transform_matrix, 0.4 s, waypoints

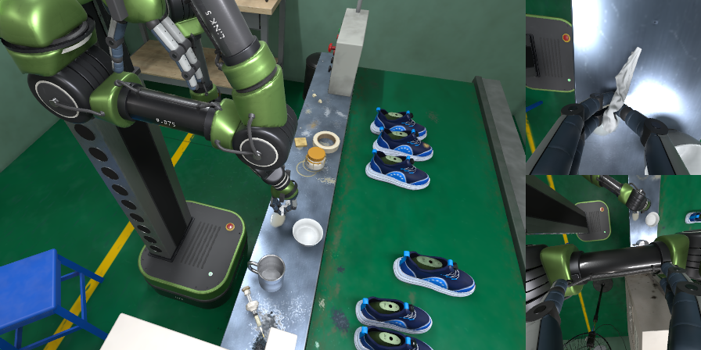R 262 -217 1399, 0 0 -100, 100 0 0, 126, tips 0 -75 146, 12 74 147, -12 74 147. L 458 -15 767, 0 0 -100, 100 1 0, 0, tips 0 5 146, 12 -5 147, -12 -5 147. Camera 573 -612 1680, -19 61 -77, 96 29 -1
right matrix: 0.000 1.000 -0.001 0.262 1.000 0.000 0.000 -0.217 0.000 -0.001 -1.000 1.399; gripper: 0.126; thumb: 0.000 -0.075 0.146; index: 0.012 0.074 0.147; middle: -0.012 0.074 0.147
left matrix: -0.006 1.000 -0.002 0.458 1.000 0.006 -0.001 -0.015 -0.001 -0.002 -1.000 0.767; gripper: 0.000; thumb: 0.000 0.005 0.146; index: 0.012 -0.005 0.147; middle: -0.012 -0.005 0.147

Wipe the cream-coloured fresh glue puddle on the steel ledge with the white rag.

right matrix: 0.001 1.000 -0.001 0.262 1.000 -0.001 0.000 -0.217 0.000 -0.001 -1.000 1.399
left matrix: -0.004 1.000 0.007 0.467 1.000 0.004 0.002 -0.044 0.002 0.008 -1.000 0.762; thumb: 0.000 -0.020 0.131; index: 0.012 0.015 0.137; middle: -0.012 0.015 0.137
